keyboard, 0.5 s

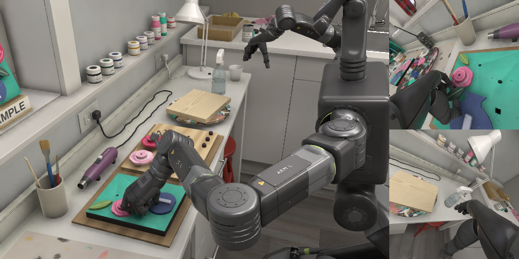R 256 516 1452, 0 100 -1, -66 0 75, 96, tips 15 -12 123, 21 106 124, 4 106 125, -13 107 122, -28 104 102. L -139 704 768, 2 100 7, 89 -5 46, 11, tips 18 -29 106, 18 -64 108, 6 -45 63, -10 -43 56, -22 -42 51. Base. Camera 1500, 0 50 87, 100 -1 0

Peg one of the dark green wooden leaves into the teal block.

L> f2 w1 q1 z2 thumb 0 8 4 index -1 -10 4
